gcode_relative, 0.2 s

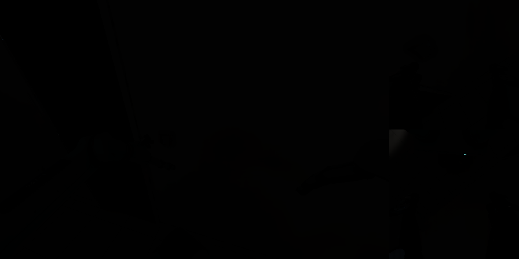R 366 37 1367, 0 0 -100, 0 100 0, 152, tips 0 -92 177, 15 90 178, -15 90 178. L 114 591 1236, 68 37 -63, 29 -93 -23, 152, tips 0 92 177, 15 -90 178, -15 -91 178. Camera 15 78 1644, 44 76 -48, 87 -50 0

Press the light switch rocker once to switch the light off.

T2 G91 G1 X-1.9 Y-1.8 Z3.0
